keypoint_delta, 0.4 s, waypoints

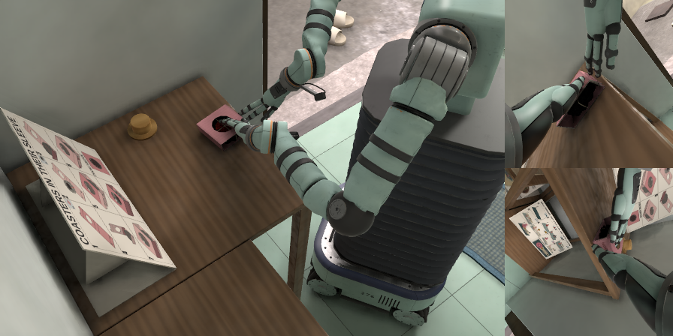R 32 1093 1017, -6 90 43, -89 15 -42, 26, tips 47 87 63, 22 120 82, -1 131 82. L -49 1107 886, -18 98 9, 59 18 -78, 23, tips 45 -88 62, 22 -120 82, 5 -127 87. Base. Camera 1906, -2 80 59, 100 2 0

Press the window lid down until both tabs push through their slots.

R495501494504500503496501498t500500500m507504497 L501509503505500485499502496t508507506i500498495m505504504 B500500500
